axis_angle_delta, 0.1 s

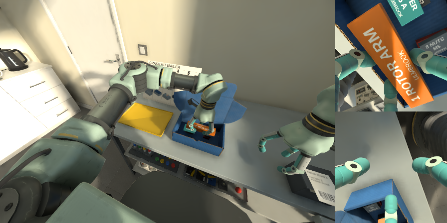R 403 -237 1049, 0 1 -100, -60 80 1, 59, tips 0 -38 147, 33 19 147, -32 19 147. L 494 18 969, -1 1 -100, 100 0 -1, 41, tips 0 33 146, 22 -14 145, -23 -14 145. Base. Head 22 42. Camera 104 28 1411, 68 29 -67, 38 -92 0

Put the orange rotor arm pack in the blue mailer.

right position: 0.0 0.2 0.0; rotation: -0.99 -0.01 0.15 0.1; gripper: 5.9; thumb: 0.0 0.0 0.0; index: 0.0 0.1 0.0; middle: 0.0 0.1 0.0
left position: -0.1 0.1 -0.5; rotation: -0.69 -0.23 -0.69 0.3; gripper: 2.6; thumb: 0.0 -1.1 -0.3; index: 0.1 0.7 -0.1; middle: -0.1 0.7 -0.1
base: 0.0 0.0 0.0
